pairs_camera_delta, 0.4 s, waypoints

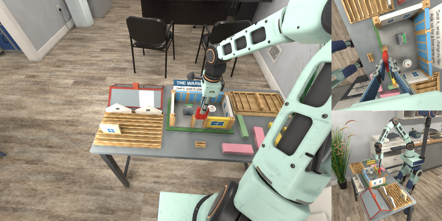R 175 -10 739, 0 63 78, 7 -78 63, 13. Base. Camera 729, 0 -63 -78

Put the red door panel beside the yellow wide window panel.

position x=-1 y=+19 z=+22 rotation rx=+0.0 ry=+0.0 rz=-0.1 grip=-13 | base forward=+0 left=+0 turn_left=+0.0
